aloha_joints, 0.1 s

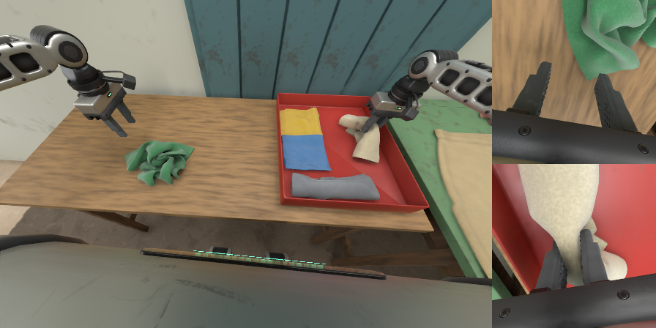R joints 75 48 -83 60 87 -81 -168, 542 -375 860, 0 6 -100, 0 100 6, 15. L joints 84 71 -91 95 87 -84 -64, 435 399 912, 0 1 -100, -100 -3 0, 48. Torso joints 412. Base. Head 5 58. Camera 109 6 1270, 53 5 -85, 9 -100 0
[1.470, 1.231, -1.590, 1.653, 1.520, -1.468, -1.114, 0.43, 1.316, 0.833, -1.453, 1.046, 1.521, -1.407, -2.936, 0.14, 0.412, 0.000, 0.000, 0.000, 0.088, 1.011]

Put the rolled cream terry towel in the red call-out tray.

[1.470, 1.231, -1.590, 1.653, 1.520, -1.469, -1.114, 0.43, 1.296, 0.828, -1.464, 1.004, 1.489, -1.381, -2.966, 0.11, 0.412, 0.000, 0.000, 0.000, 0.088, 1.011]
